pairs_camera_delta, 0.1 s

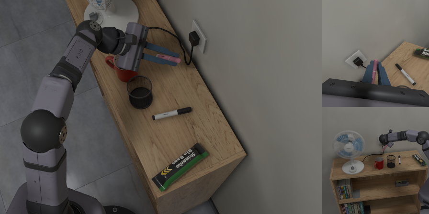R 36 -146 1075, 81 16 56, -26 96 10, 16. Camera 2202, 0 -38 -92

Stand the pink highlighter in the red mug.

position x=-29 y=-14 z=-7 rotation rx=-4.6 ry=+4.6 rz=-6.2 grip=-16
